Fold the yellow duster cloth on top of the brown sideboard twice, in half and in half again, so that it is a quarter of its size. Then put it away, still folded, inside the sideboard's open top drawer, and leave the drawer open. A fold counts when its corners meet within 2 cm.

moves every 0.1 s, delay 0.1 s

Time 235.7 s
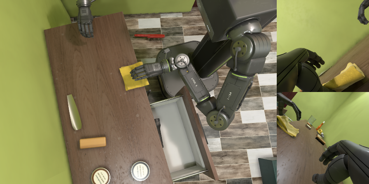C577 R447713366505588452509452413030t513518605i517561605m504560605r489561602l477563592e495650439 L502718317431570481567572518062t513498604i518423605m503423606r489423602l477422591e591709266

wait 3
L501500500t500497500i500503500m500503500r500502500l500502501
L502501500t500495500i500502500m500501499r500505500l500505501e504505504
L503502500t500498500m500502500r500502500l500502501e507507506
L504503501t500495500i500504500m500505500r500505500l500505500e508508507
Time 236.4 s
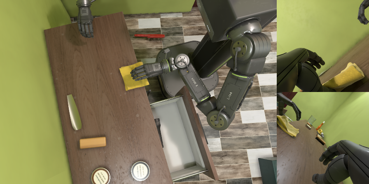C577 R447713366505588452509452413030t513518605i517561605m504560605r489561602l477563592e495650439 L502718317431570481567572518057t513495604i518425605m503425605r489426602l477425592e592709267

L503502501t500495500r500505500l500504500e507506506
L503502501i500504500m500505500l500505500e507506506
L503502501t500495500i500505500m500505500r500504500l500503500e508506506
L504503501t500496500i500505500m500505500r500505500l500505500e508505506
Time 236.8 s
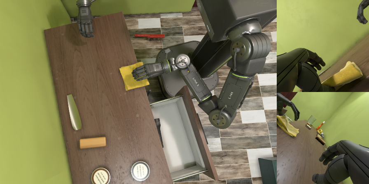C577 R447713366505588452509452413030t513518605i517561605m504560605r489561602l477563592e495650439 L503719317431570481567572518046t513490604i518430605m503431605r489432602l477431592e595712269

L504502501500499500500t500496500i500505500m500505500r500505500e508505506
L504502501t500496500i500505500m500505500r500505500l500505500e508505507
L503502501t500496500i500505500m500505500r500504500e508506507
L503503501t500496500i500505500m500505500r500505500l500505500e508506506
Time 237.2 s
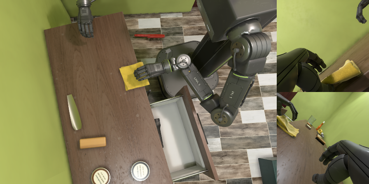C577 R447713366505588452509452413030t513518605i517561605m504560605r489561602l477563592e495650439 L504720318431570481567572519036t513485604i518436606m503437605r489437602l477436592e598713271

L503503501t500496500i500506500m500505500r500504500l500504500e508505506
L504502501t500496500i500506500m500505500r500505500l500505500e508505506
L504502501t500496500i500505500m500504500r500504500l500504500e507503504
L504502501t500496500i500506500m500505500r500505500l500505500e504502502
